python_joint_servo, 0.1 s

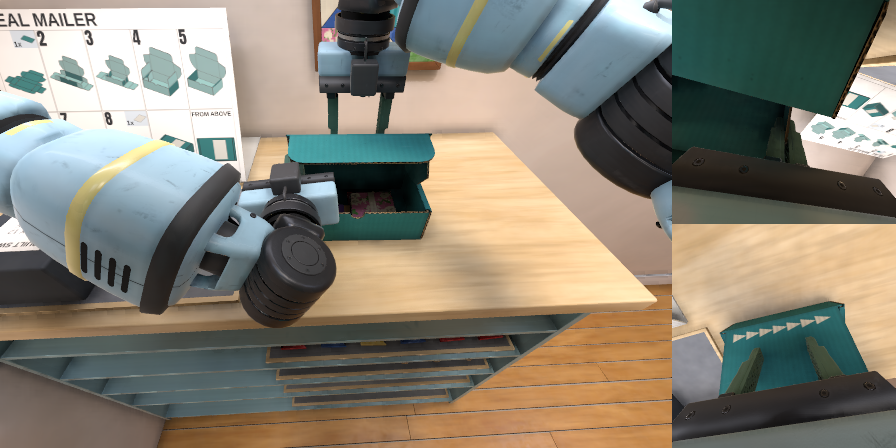R joints 139 8 -82 57 96 -105 53, 618 -57 980, 2 0 -100, -3 -100 0, 60. L joints 147 13 -118 123 -162 101 125, 575 42 962, 100 4 -6, -4 100 -7, 2. Torso joints 279. Base. Head -3 46. Camera 232 -4 1181, 70 -4 -72, -5 -100 0
right.servo_j([2.428, 0.138, -1.427, 0.998, 1.675, -1.837, 0.925])
right.gripper.move(0.060)
left.servo_j([2.563, 0.228, -2.061, 2.144, -2.833, 1.762, 2.189])
left.gripper.move(0.002)
torso.move(0.279)
base.move(0.000, 0.000, 0.000)
head.move(-0.051, 0.800)

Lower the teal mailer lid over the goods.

right.servo_j([2.419, 0.129, -1.428, 0.984, 1.673, -1.836, 0.919])
left.servo_j([2.562, 0.228, -2.061, 2.143, -2.832, 1.762, 2.190])
left.gripper.move(0.000)
